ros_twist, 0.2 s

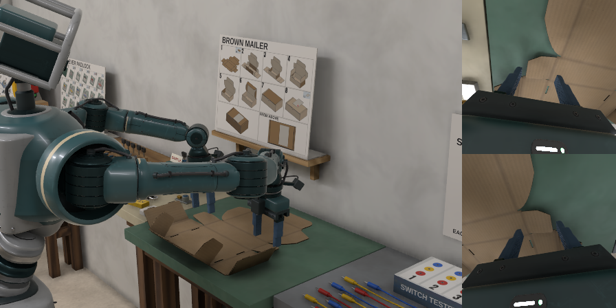R 568 -141 46, 1 7 -100, -1 -100 -7, 67. L 571 141 46, 0 -7 -100, -1 -100 7, 67. Base. Camera -481 -1338 768, 59 75 -30, 78 -62 -2

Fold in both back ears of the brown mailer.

right_twist: {linear: {x: 0.000, y: 0.008, z: -0.105}, angular: {x: 0.00, y: 0.00, z: 0.00}}
right_gripper: {position: 0.067}
left_twist: {linear: {x: -0.001, y: -0.010, z: -0.107}, angular: {x: 0.00, y: 0.00, z: 0.00}}
left_gripper: {position: 0.067}
cmd_vel: {linear: {x: 0.000, y: 0.000}, angular: {z: 0.00}}
